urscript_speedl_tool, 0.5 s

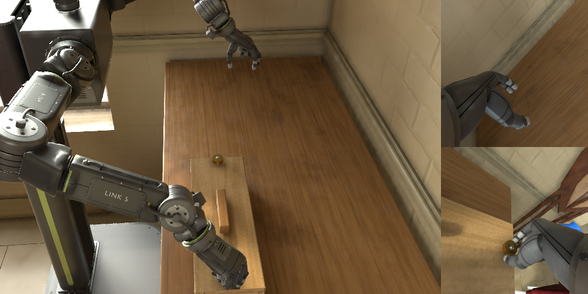R 14 783 568, 0 100 1, 92 0 -38, 16, tips 12 20 104, 12 59 105, 6 37 58, -9 34 53, -18 34 48. L 65 700 1288, 0 100 0, -100 0 5, 60, tips 12 -3 104, 20 -75 106, 6 -76 105, -8 -34 55, -18 -33 50. Base. Camera 893, 0 62 78, 100 0 0

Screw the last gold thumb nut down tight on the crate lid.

speedl(in_tool([0.000, 0.000, 0.000, 0.00, 0.00, 0.00]), a=5) # right
rq_move(226) # right
set_thumb([-0.037, 0.015, -0.002]) # right
set_index([0.038, -0.015, 0.001]) # right
set_middle([0.000, 0.000, 0.000]) # right
set_ring([0.000, 0.000, 0.000]) # right
set_little([0.000, 0.000, 0.000]) # right
speedl(in_tool([0.000, 0.000, 0.000, 0.00, 0.00, 0.00]), a=5) # left
rq_move(65) # left
set_thumb([0.000, 0.000, 0.000]) # left
set_index([0.000, 0.000, 0.000]) # left
set_middle([0.000, 0.000, 0.000]) # left
set_ring([0.000, 0.000, 0.000]) # left
set_little([0.000, 0.000, 0.000]) # left
set_base([0.000, 0.000, 0.000])
